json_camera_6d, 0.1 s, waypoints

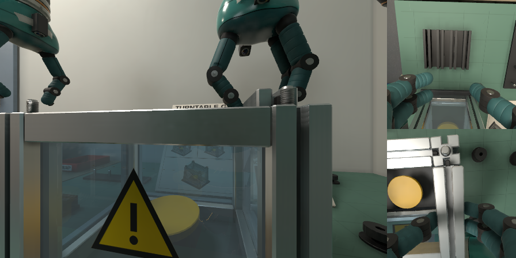R 77 -28 160, 2 100 -1, 98 -2 -17, 24, tips 0 -21 145, 12 20 146, -12 19 146. L -302 -64 232, 0 100 -1, 19 1 98, 43, tips 0 31 145, 12 -30 146, -12 -30 146. Base. Head -17 0. Camera 173, 0 -100 0
{"right": {"position": [0.077, -0.028, 0.160], "rotation": [0.174, 0.001, 0.985, 0.985, -0.021, -0.174], "gripper": 0.024, "thumb": [0.000, -0.021, 0.145], "index": [0.012, 0.020, 0.146], "middle": [-0.012, 0.019, 0.146]}, "left": {"position": [-0.302, -0.064, 0.232], "rotation": [-0.981, 0.004, 0.195, 0.195, 0.005, 0.981], "gripper": 0.043, "thumb": [0.000, 0.031, 0.145], "index": [0.012, -0.030, 0.146], "middle": [-0.012, -0.030, 0.146]}, "base": [0.000, 0.000, 0.000], "head": [-0.300, 0.000]}

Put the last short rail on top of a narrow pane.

{"right": {"position": [0.077, -0.022, 0.160], "rotation": [0.174, 0.002, 0.985, 0.985, -0.021, -0.173], "gripper": 0.009, "thumb": [0.000, 0.004, 0.134], "index": [0.012, 0.000, 0.138], "middle": [-0.012, -0.001, 0.138]}, "left": {"position": [-0.303, -0.063, 0.232], "rotation": [-0.980, 0.007, 0.201, 0.201, 0.008, 0.980], "gripper": 0.043, "thumb": [0.000, 0.031, 0.145], "index": [0.012, -0.029, 0.146], "middle": [-0.012, -0.029, 0.146]}, "base": [-0.001, 0.000, 0.001], "head": [-0.297, 0.000]}
